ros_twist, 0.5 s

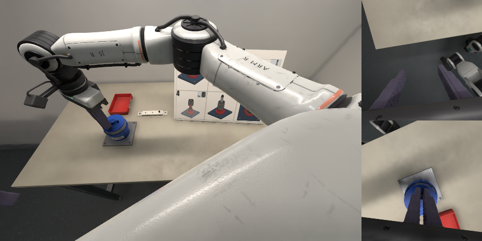R 506 65 106, 0 0 -100, 85 53 0, 7. L 362 300 173, 0 0 -100, -48 -88 0, 75. Base. Head -30 53. Camera 134 -37 489, 52 -30 -80, -50 -86 0

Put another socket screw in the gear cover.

right_twist: {linear: {x: 0.003, y: 0.004, z: 0.000}, angular: {x: 0.00, y: 0.00, z: 0.00}}
right_gripper: {position: 0.000}
left_twist: {linear: {x: 0.000, y: 0.000, z: 0.000}, angular: {x: 0.00, y: 0.00, z: 0.00}}
left_gripper: {position: 0.075}
cmd_vel: {linear: {x: 0.000, y: 0.000}, angular: {z: 0.000}}
head: {pan: 0.00, tilt: 0.00}
